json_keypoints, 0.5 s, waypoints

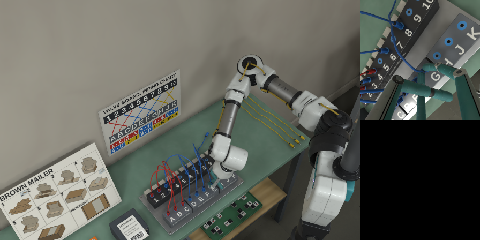R 431 -127 84, 36 -17 -92, -82 41 -40, 38, tips 0 54 154, 10 7 202, -7 8 202. Base. Camera 201 843 1565, 23 -63 -74, -94 -33 -2
{"arm": {"points": [388.3, -106.7, 194.7, 454.9, -139.4, 95.9, 407.3, -115.6, 73.0], "thumb": [0.0, 53.7, 153.9], "index": [9.5, 7.0, 202.0], "middle": [-7.4, 7.6, 201.5]}, "base": [0.0, 0.0, 0.000]}

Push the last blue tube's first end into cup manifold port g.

{"arm": {"points": [387.3, -107.0, 192.2, 461.2, -143.7, 97.0, 397.8, -111.9, 66.7], "thumb": [0.0, 53.6, 154.0], "index": [23.0, 14.8, 201.9], "middle": [-20.8, 15.9, 200.2]}, "base": [0.1, 0.0, 0.000]}
